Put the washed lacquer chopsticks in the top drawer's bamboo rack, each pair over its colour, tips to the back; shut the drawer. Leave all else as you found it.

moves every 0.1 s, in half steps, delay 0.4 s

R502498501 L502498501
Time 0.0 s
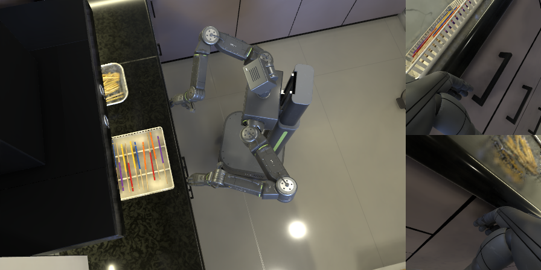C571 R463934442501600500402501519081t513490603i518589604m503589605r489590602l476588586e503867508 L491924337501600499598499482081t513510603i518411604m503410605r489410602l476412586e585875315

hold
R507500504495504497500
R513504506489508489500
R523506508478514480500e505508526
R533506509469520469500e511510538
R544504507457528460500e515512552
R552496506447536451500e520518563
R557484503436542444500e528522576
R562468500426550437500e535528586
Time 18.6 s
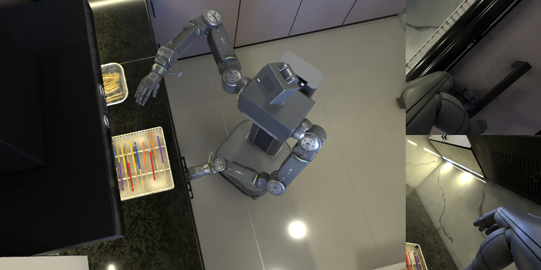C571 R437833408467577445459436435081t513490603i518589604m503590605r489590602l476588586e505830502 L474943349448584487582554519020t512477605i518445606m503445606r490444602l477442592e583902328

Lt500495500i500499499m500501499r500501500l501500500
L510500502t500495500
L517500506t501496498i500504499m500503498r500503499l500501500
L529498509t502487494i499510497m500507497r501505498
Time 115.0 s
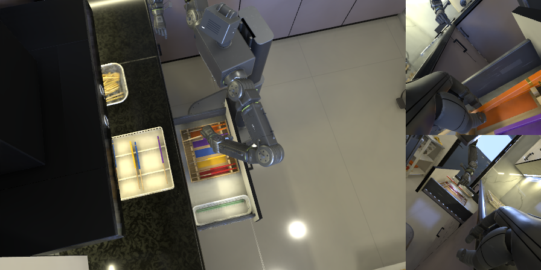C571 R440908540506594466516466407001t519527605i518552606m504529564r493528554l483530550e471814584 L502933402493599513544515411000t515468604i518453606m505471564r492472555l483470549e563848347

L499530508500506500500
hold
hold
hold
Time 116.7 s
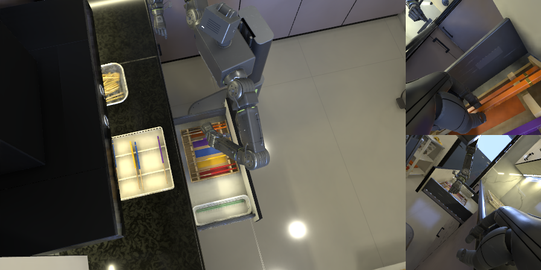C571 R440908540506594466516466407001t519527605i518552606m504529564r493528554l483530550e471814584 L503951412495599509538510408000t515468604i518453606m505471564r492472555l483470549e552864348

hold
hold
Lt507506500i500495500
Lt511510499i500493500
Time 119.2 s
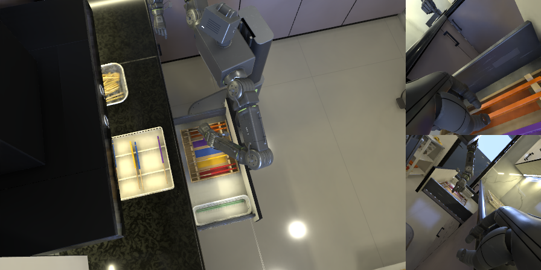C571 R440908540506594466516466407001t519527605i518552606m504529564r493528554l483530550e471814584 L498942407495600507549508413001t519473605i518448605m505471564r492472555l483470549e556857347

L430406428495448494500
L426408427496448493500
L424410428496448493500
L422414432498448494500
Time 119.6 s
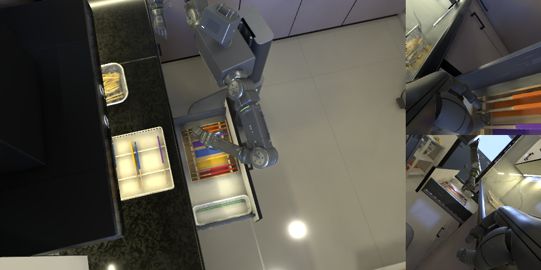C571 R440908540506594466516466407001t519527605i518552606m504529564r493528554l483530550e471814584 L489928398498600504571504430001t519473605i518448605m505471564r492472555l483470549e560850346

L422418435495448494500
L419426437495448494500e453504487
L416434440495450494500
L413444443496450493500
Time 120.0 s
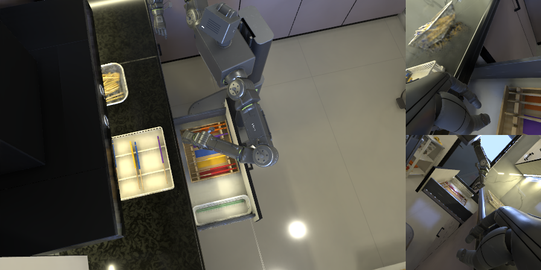C571 R440908540506594466516466407001t519527605i518552606m504529564r493528554l483530550e471814584 L478913387501600502588500452001t519473605i518448605m505471564r492472555l483470549e560846345

L411456447496450493500
L415468451498450494500
L419478456498454494500
L432496463496460495500
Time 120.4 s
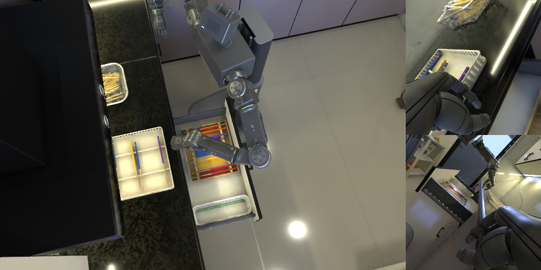C571 R440908540506594466516466407001t519527605i518552606m504529564r493528554l483530550e471814584 L465901377505600500597495478001t519473605i518448605m505471564r492472555l483470549e553846344

L445510468497466497500
L464524475497476497500
L483530483
L495526491
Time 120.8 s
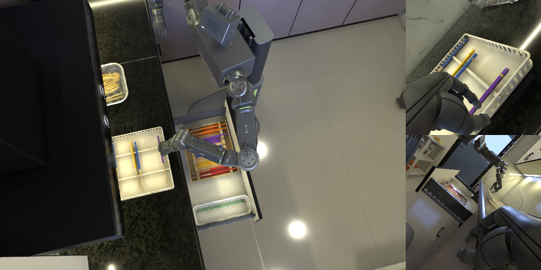C571 R440908540506594467516466407001t519527605i518552606m504529564r493528554l483530550e471814584 L451895369509600502599491505001t519473605i518448605m505471564r492472555l483470549e540849343

hold
hold
hold
hold
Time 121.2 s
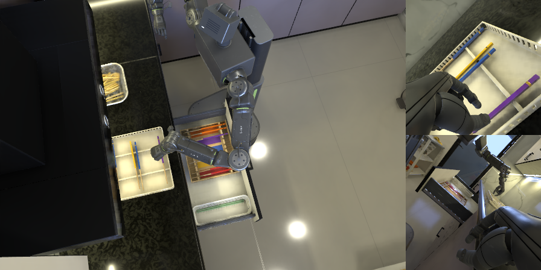C571 R440908540506594466516466407001t519527605i518552606m504529564r493528554l483530550e471814584 L443898365511599503597488520001t519473605i518448605m505471564r492472555l483470549e532852343

hold
L503514503500498500500
L504526507
L504532507498498501500
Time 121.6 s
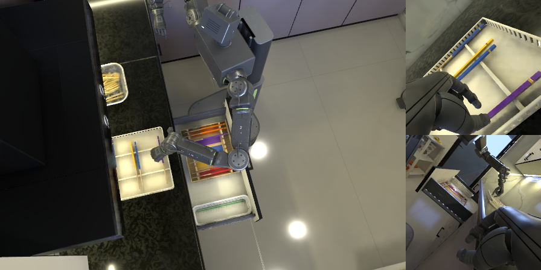C571 R440908540506594466516466407001t519527605i518552606m504529564r493528554l483530550e471814584 L443900364511599502597489521001t519473605i518448605m505471564r492472555l483470549e532853343

L505530506
L504524505
L503516503
hold
L500504500
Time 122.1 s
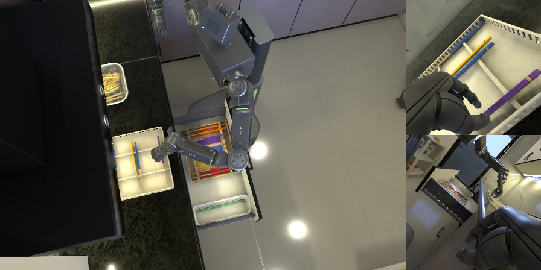C571 R440908540506594466516466407001t519527605i518552606m504529564r493528554l483530550e471814584 L443903365511599502597488522001t519473605i518448605m505471564r492472555l483470549e532854344

hold
hold
hold
Lt498495500i500505500
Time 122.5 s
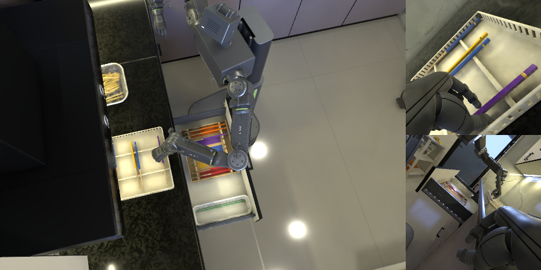C571 R440908540506594466516466407001t519527605i518552606m504529564r493528554l483530550e471814584 L443906366511599501597489522001t519473605i518448605m505471564r492472555l483470549e532856344

hold
hold
Lt500497500
Lt500496500i500504499
Lt500494499i500505498
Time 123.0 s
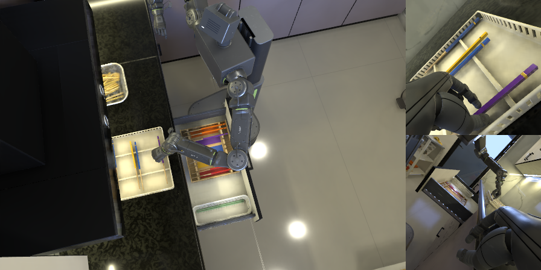C571 R440908540506594466516466407001t519527605i518552606m504529564r493528554l483530550e471814584 L443906366511599502597489522001t519473605i518448605m505471564r492472555l483470549e532856344

Lt500493498i500507498
Lt500492497i499507497
Lt500492496i499508497
Lt500491495i499509496
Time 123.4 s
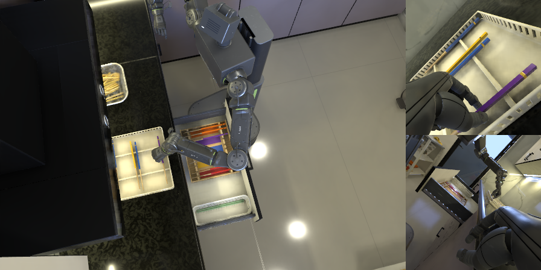C571 R440908540506594466516466407001t519527605i518552606m504529564r493528554l483530550e471814584 L443906366511599502597489522000t518469605i518452606m505471564r492472555l483470549e532856344

hold
hold
hold
hold
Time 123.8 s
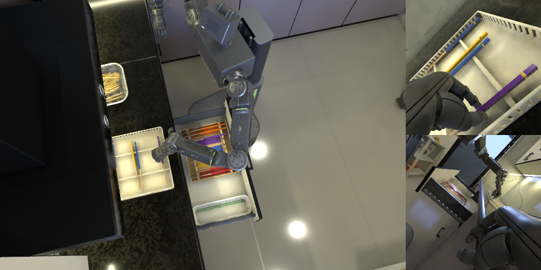C571 R440908540506594466516466407001t519527605i518552606m504529564r493528554l483530550e471814584 L443906365511599502597489522000t517468605i518452606m505471564r492472555l483470549e532856344

hold
L506486501
L508470501501502502500
L524450501501508502500
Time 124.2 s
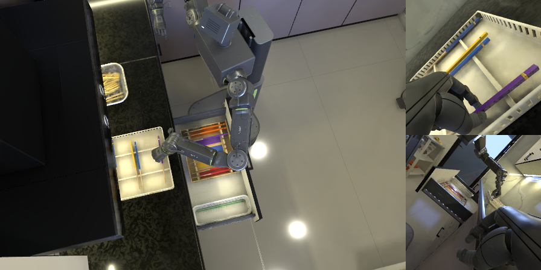C571 R440908540506594466516466407001t519527605i518552606m504529564r493528554l483530550e471814584 L443906366511599502597489522000t517468604i518453605m505471564r492472555l483470549e532856344

L543440501501516502500
L575442502500528503500
L605452504500540503500
L629474507500548503500
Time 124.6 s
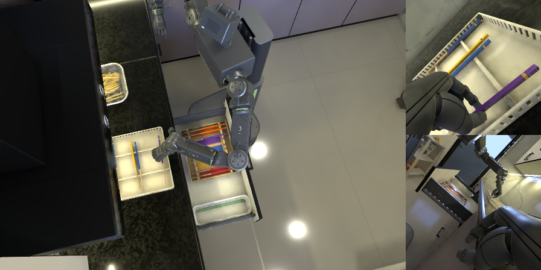C571 R440908540506594466516466407001t519527605i518552606m504529564r493528554l483530550e471814584 L444904366510599502597489521000t517468603i518453605m505471564r492472555l483470549e532855344

L639494514501552504500
L642510520501552504500
L641522523501552504500
L635534528503552503500e612436547
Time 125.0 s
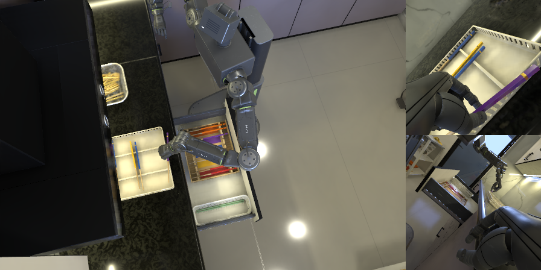C571 R440908540506594466516466407001t519527605i518552606m504529564r493528554l483530550e471814584 L455895366509600500599491507000t517468603i518453605m505471564r492472555l483470549e543849343

L628544528504554505500e592444548
L612554534504554505500
L599562540505554506500
L583570546505552506500
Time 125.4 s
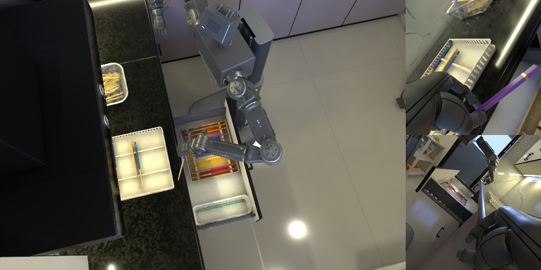C571 R440908540506594466516466407001t519527605i518552606m504529564r493528554l483530550e471814584 L477897368506600497597494478000t517468603i518453605m505471564r492472555l483470549e564838347

L569574552505552506500
L553576554505552506500
L541578555505552503500
L531580555505552503500
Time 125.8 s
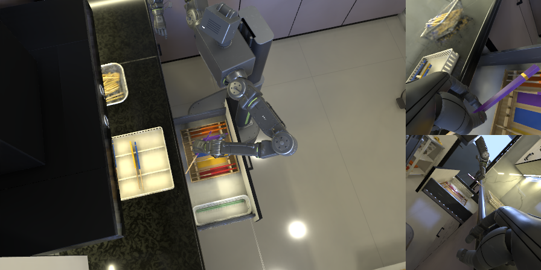C571 R440908540506594466516466407001t519527605i518552606m504529564r493528554l483530550e471814584 L494905373502600498587497451000t517468603i518453605m505471564r492472555l483470549e577831353

L522582555505554503500
L515582552507554505500
L510582552507552505500
L505580550507550505500
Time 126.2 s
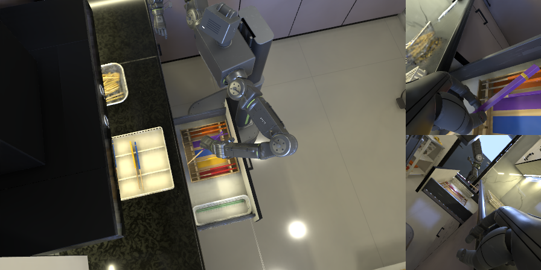C571 R440908540506594466516466407001t519527605i518552606m504529564r493528554l483530550e471814584 L503918381499600500570501429000t517468603i518453605m505471564r492472555l483470549e576832353

L503578547505548503500
L498578541504542502500
L497574534504534502500
L496564524503524500500
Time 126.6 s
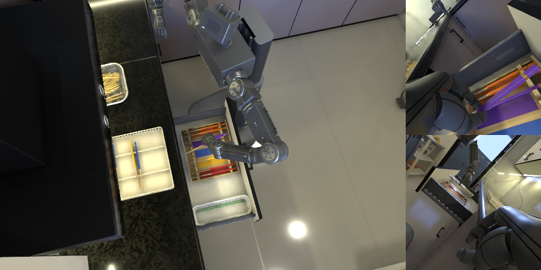C571 R440908540506594466516466407001t519527605i518552606m504529564r493528554l483530550e471814584 L505931389497600504547505412000t517468603i518453605m505471564r492472555l483470549e568841348

L500548516
L502530509
hold
hold
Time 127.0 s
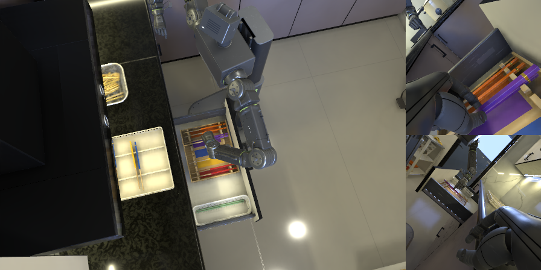C571 R440908540506594467516466407001t519527605i518552606m504529564r493528554l483530550e471814584 L504943396497600508526508404000t517468603i518453605m505471564r492472555l483470549e558852346

hold
hold
L506502498504496502500
L509506495507492505500
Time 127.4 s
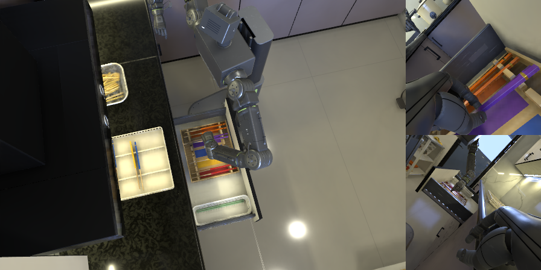C571 R440908540506594466516466407001t519527605i518552606m504529564r493528554l483530550e471814584 L504948397498600508522509403000t517468603i518453605m505471564r492472555l483470549e554857346

L512512495507490505500
L512516495504492505500
L509520498503494503500
L506524498e490510501
L502522499
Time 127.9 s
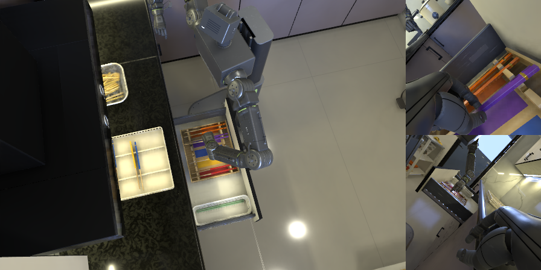C571 R440908540506594466516466407001t519527605i518552606m504529564r493528554l483530550e471814584 L505949397496599510524511403000t517468603i518453605m505471564r492472555l483470549e555857346

L502518499
hold
hold
hold
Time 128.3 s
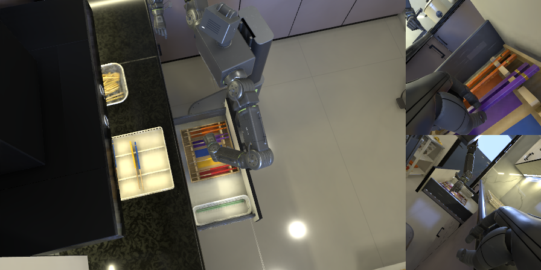C571 R440908540506594466516466407001t519527605i518552606m504529564r493528554l483530550e471814584 L506952396494599512527513405000t517468603i518453605m505471564r492472555l483470549e556858347

hold
hold
Lt504502500i500495500
Lt507503500i500493500
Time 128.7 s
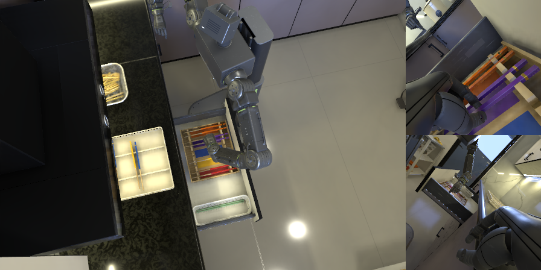C571 R440908540506594466516466407001t519527605i518552606m504529564r493528554l483530550e471814584 L506954396494599512527513405000t517468603i518452605m505471564r492472555l483470549e554859347

Lt509504500i499493500
Lt504502500i500496500
Lt498502501i500501500
Lt495501501
Lt495501501
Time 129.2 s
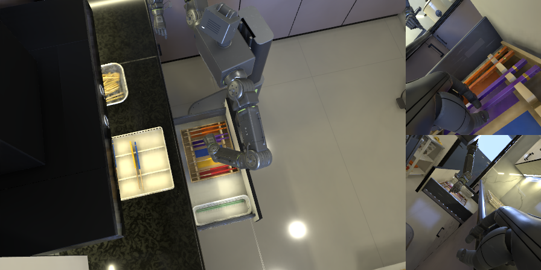C571 R440908540506594466516466407001t519527605i518552606m504529564r493528554l483530550e471814584 L506954396494599512527513405000t522470603i518447605m505471564r492472555l483470549e554859347

Li500501500
Lt498501500
Lt499501500
hold
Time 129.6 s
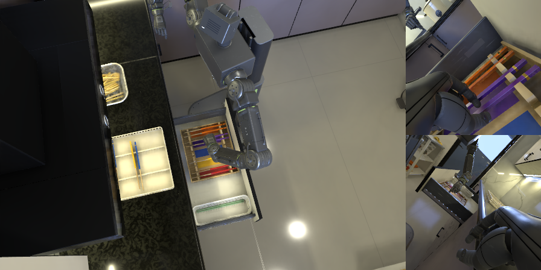C571 R440908540506594466516466407001t519527605i518552606m504529564r493528554l483530550e471814584 L506954396494599512527513405001t521472604i518447605m505471564r492472555l483470549e554859347

hold
L500488500
L499474498500498500500
L489452491500492500500
L479434484500486497500
L464416473499474496500
L452404464498464494500
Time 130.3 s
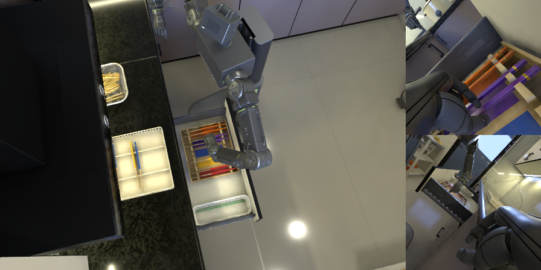C571 R440908540506594466516466407001t519527605i518552606m504529564r493528554l483530550e471814584 L506954396494599512527513405002t519473605i518447605m505471564r492472555l483470549e554859347

L443398459496456493500
L434398456496452493500
L429398452498450491500
L424400449499448493500
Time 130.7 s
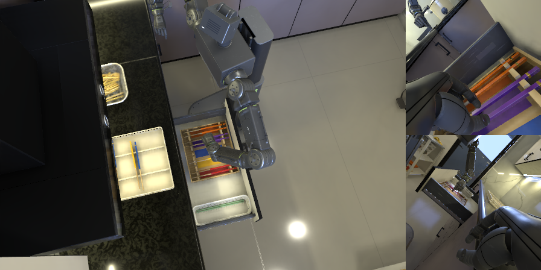C571 R440908540506594466516466407001t519527605i518552606m504529564r493528554l483530550e471814584 L503945394495599511533512406002t519473605i518447605m505471564r492472555l483470549e558853346

L418400446499448496500
L414402444499448496500
L410406445499448498500
L405414446499448498500
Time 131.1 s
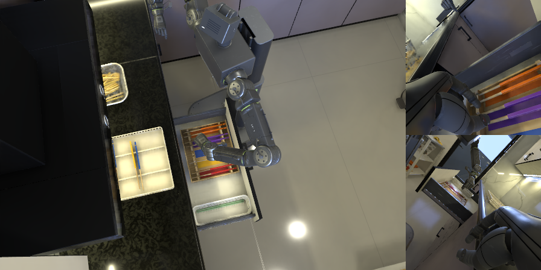C571 R440908540506594466516466407001t519527605i518552606m504529564r493528554l483530550e471814584 L494929388497600508555508417002t519473605i518447605m505471564r492472555l483470549e562846346

L404418445497448500500
L400420443497448500500
L393426444497446500500
L384434448497446500500e421510483
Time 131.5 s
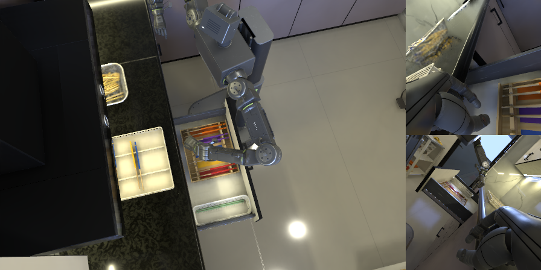C571 R440908540506594466516466407001t519527605i518552606m504529564r493528554l483530550e471814584 L480914379498600506576505436002t519473605i518447605m505471564r492472555l483470549e563843346

L378450454497446500500
L374466459496448498500
L373478463496448498500
L370486466495448497500
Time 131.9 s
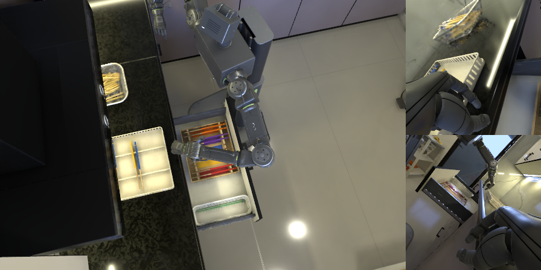C571 R440908540506594466516466407001t519527605i518552606m504529564r493528554l483530550e471814584 L465901371498600505591504459002t519473605i518447605m505471564r492472555l483470549e556844344

L368496467495450497500
L369508468496452498500
L386520476496460498500
L409528482496466498500e404516525
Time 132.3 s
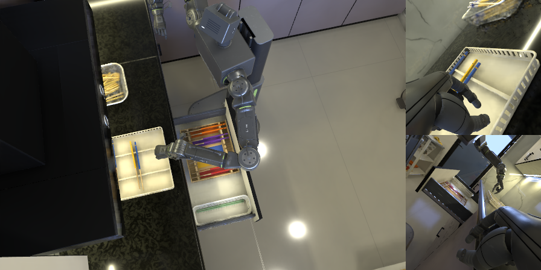C571 R440908540506594467516466407001t519527605i518552606m504529564r493528554l483530550e471814584 L445895364498600503599502487002t519473605i518447605m505471564r492472555l483470549e540846342

L440534490497478500500
L466536494497486500500
L486528499
hold
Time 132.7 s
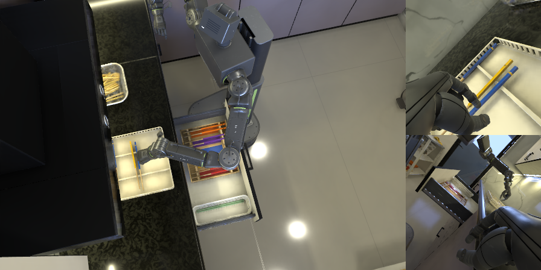C571 R440908540506594467516466407001t519527605i518552606m504529564r493528554l483530550e471814584 L424895359500600501599500513002t519473605i518447605m505471564r492472555l483470549e520850345

hold
hold
hold
hold
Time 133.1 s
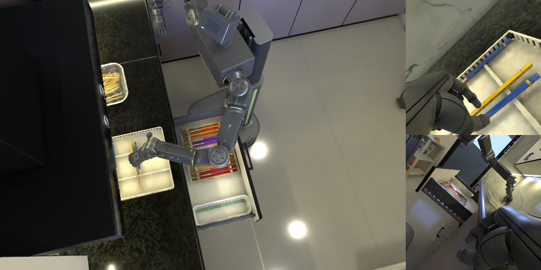C571 R440908540506594466516466407001t519527605i518552606m504529564r493528554l483530550e471814584 L416900358501600500597499523002t519473605i518447605m505471564r492472555l483470549e512852347

L502508499500502500500
L500518497498504501500
L500526497
L503526497
L504522499
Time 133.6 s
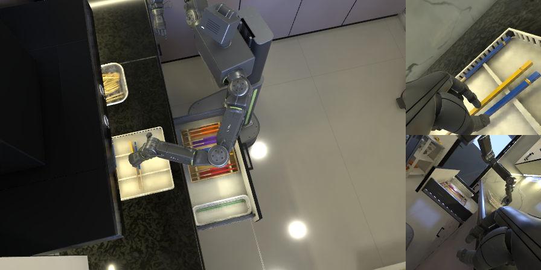C571 R440908540506594466516466407001t519527605i518552606m504529564r493528554l483530550e471814584 L416901358501600500597499523002t519473605i518447605m505471564r492472555l483470549e512853347

L504516499
hold
L503504500
hold
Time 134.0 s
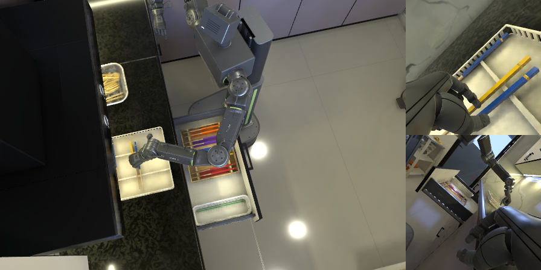C571 R440908540506594466516466407001t519527605i518552606m504529564r493528554l483530550e471814584 L416904358500600499598500521002t519473605i518447605m505471564r492472555l483470549e511854348

L503500500
hold
hold
hold
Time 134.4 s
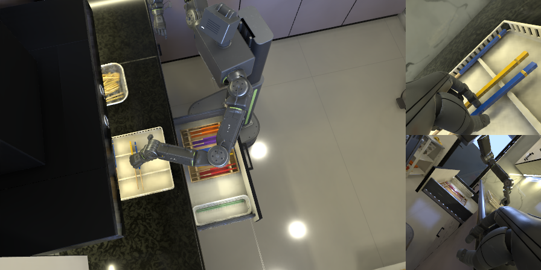C571 R440908540506594466516466407001t519527605i518552606m504529564r493528554l483530550e471814584 L416906358500600499598500521002t519473605i518448605m505471564r492472555l483470549e512855348

hold
L503498500
hold
hold
Lt499494500i500506500
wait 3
L503500500t499496500i500504500
Lt499495500i500505499
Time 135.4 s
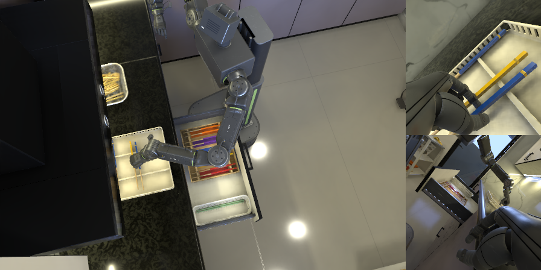C571 R440908540506594466516466407001t519527605i518552606m504529564r493528554l483530550e471814584 L416906358500600499598500521000t518471605i518450606m505471564r492472555l483470549e512855348

Lt499494499i500507498
Lt499493498i500506498
Lt500492496i499504498
Lt500494496i499502498
hold
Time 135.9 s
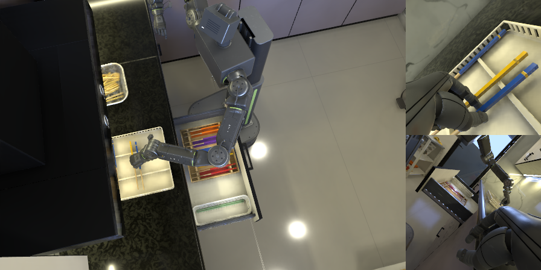C571 R440908540506594466516466407001t519527605i518552606m504529564r493528554l483530550e471814584 L416906358500600499598500521000t517469606i518452606m505471564r492472555l483470549e512855348

hold
hold
hold
L503486500
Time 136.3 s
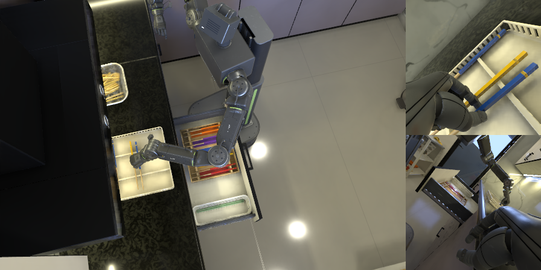C571 R440908540506594466516466407001t519527605i518552606m504529564r493528554l483530550e471814584 L416906358500600499598500521000t517467604i518451606m505471564r492472555l483470549e512855348

L507472502
L518452506500506500500
L536440512498512501500
L569436518498524501500
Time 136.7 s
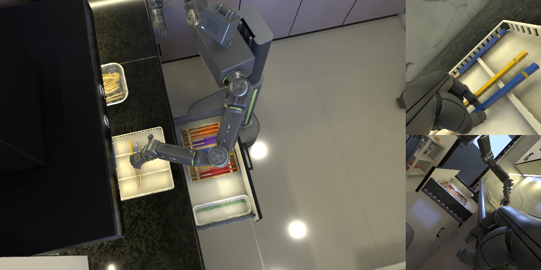C571 R440908540506594466516466407001t519527605i518552606m504529564r493528554l483530550e471814584 L416906358500600499598500521000t517467603i518450606m505471564r492472555l483470549e512855348

L600444523497534503500
L625458528497544503500e619464474
L639474530497548503500
L643486531497550503500
